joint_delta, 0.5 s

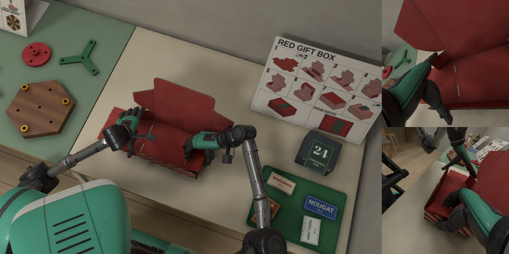R joints 62 43 -47 90 105 -90 -44, 467 -130 60, -34 8 -94, 4 100 7, 44, tips 15 13 124, 21 71 125, 4 75 125, -12 81 122, -27 73 109. L joints 40 23 -37 124 13 -109 61, 475 91 55, -7 -12 -99, -95 -28 10, 96, tips -2 26 114, 30 -150 88, 4 -154 101, -17 -145 98, -39 -123 85. Torso joints 181. Base. Camera 91 -219 1226, 38 12 -92, 34 -94 2

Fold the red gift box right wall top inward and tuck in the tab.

R508488484474488479492484t501514499i499497499m500498499r500499500l500499500 L499501499499499503500500t499500499i494514516m500503504r500500500l500500500 B500500500
